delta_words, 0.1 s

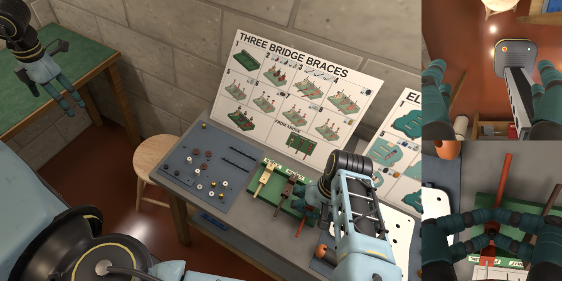R 279 664 259, 0 100 0, -94 0 35, 0, tips 19 -6 110, 19 7 109, -19 10 109, -19 -10 109. L -392 506 499, 0 100 0, 86 0 -52, 112, tips 19 66 131, 19 -66 131, -19 -66 131, -19 66 131. Base. Camera 1553, 2 81 59, 100 -2 0

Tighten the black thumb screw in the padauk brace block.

R left 2 down 1 away 1 cw 7t500501498i500497497m500495497r500505497 L right 0 B500500500
